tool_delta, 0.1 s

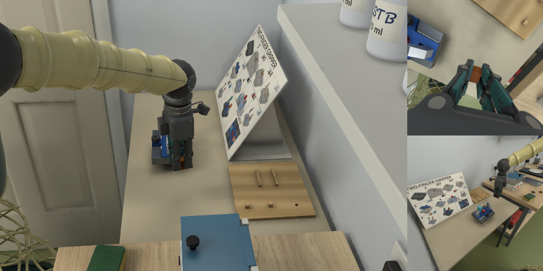R -62 697 896, 0 100 0, 31 0 -95, 18. Camera 774, 0 57 82, 100 0 0

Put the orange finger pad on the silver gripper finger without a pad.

R494456477500499510482
